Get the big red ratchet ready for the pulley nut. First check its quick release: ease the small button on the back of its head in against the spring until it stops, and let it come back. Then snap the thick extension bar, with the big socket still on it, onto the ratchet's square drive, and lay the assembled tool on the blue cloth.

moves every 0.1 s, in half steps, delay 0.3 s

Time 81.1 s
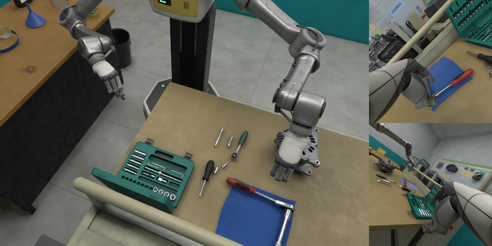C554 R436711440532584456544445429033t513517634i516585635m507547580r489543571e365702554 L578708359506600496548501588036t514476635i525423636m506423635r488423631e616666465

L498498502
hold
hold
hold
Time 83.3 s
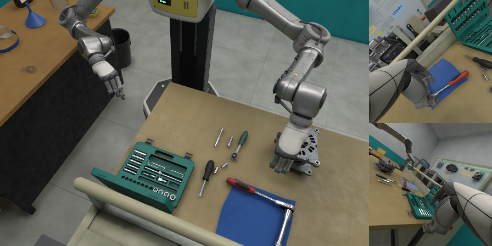C554 R436711440532584456544445429033t513517634i516585635m507547580r489543571e365702554 L577704362505600497548501588036t514476635i525423636m506423635r488423631e619664467

done
